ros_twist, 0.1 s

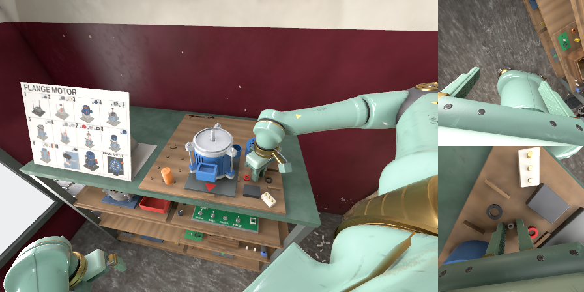R 361 -349 874, 0 -1 -100, -7 100 -1, 21. L 401 191 749, 0 0 -100, 0 -100 0, 110. Base. Head -34 43. Camera 157 -47 1325, 61 -41 -68, -56 -83 0

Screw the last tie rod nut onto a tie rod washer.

right_twist: {linear: {x: 0.000, y: 0.000, z: 0.000}, angular: {x: 0.00, y: 0.00, z: 0.00}}
right_gripper: {position: 0.000}
left_twist: {linear: {x: 0.000, y: 0.000, z: 0.000}, angular: {x: 0.00, y: 0.00, z: 0.00}}
left_gripper: {position: 0.110}
cmd_vel: {linear: {x: 0.000, y: 0.000}, angular: {z: 0.00}}
head: {pan: 0.00, tilt: 0.00}
